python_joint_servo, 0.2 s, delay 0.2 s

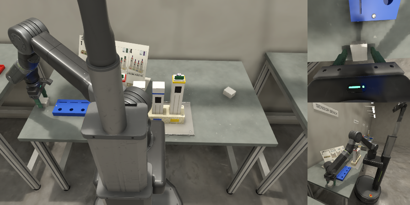R joints -63 74 56 0 50 -30, 408 545 28, 0 0 -100, -100 -4 0, 73. Torso joints 499. Base. Camera -457 -77 926, 70 0 -72, 2 -100 2
arm.servo_j([-1.102, 1.296, 0.978, 0.005, 0.868, -0.515])
arm.gripper.move(0.073)
torso.move(0.499)
base.move(0.000, 0.000, 0.000)

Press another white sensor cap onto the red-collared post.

arm.servo_j([-1.103, 1.313, 0.980, 0.002, 0.844, -0.515])
arm.gripper.move(0.038)
